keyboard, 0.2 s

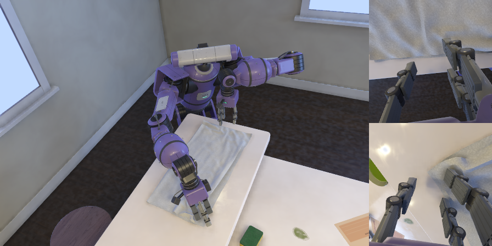R -26 1079 655, 25 93 -26, -28 33 90, 50. L 120 1043 1180, 1 100 -1, -93 2 36, 51. Camera 1111, -7 66 75, 100 10 0

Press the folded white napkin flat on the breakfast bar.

L> d14 r1 s12 k1 q8 l1
